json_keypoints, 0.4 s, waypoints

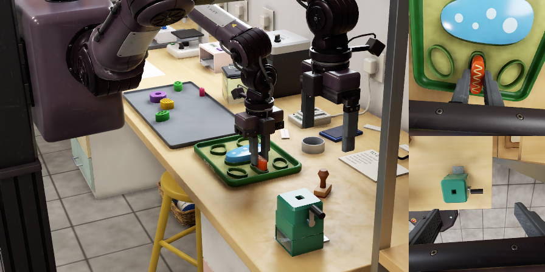R 380 -483 264, 0 0 -100, 0 -100 0, 110. L 456 -104 41, 0 0 -100, 100 4 0, 18. Base. Camera -243 -1351 713, 37 84 -39, 91 -42 -4
{"right": {"points": [380.3, -483.0, 383.6, 380.1, -417.8, 263.8, 380.0, -547.8, 263.5]}, "left": {"points": [455.8, -104.0, 161.2, 474.8, -103.2, 41.2, 437.0, -104.9, 41.2]}, "base": [0.0, 0.0, 0.000]}

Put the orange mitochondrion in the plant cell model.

{"right": {"points": [380.1, -483.0, 383.6, 380.0, -417.8, 263.7, 379.9, -547.8, 263.6]}, "left": {"points": [456.2, -104.6, 153.8, 470.8, -104.1, 33.8, 441.7, -105.4, 33.8]}, "base": [0.0, -0.1, 0.000]}
